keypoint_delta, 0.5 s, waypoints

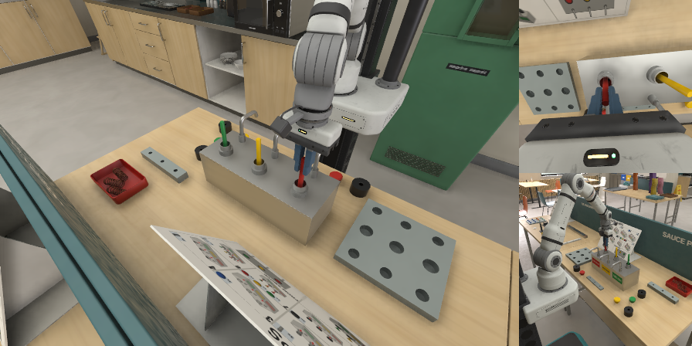R 90 351 377, 0 100 0, -77 0 63, 11. Base. Camera 556, -1 70 72, 100 2 0

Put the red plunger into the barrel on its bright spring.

R499504500519500487487500515 B500500500
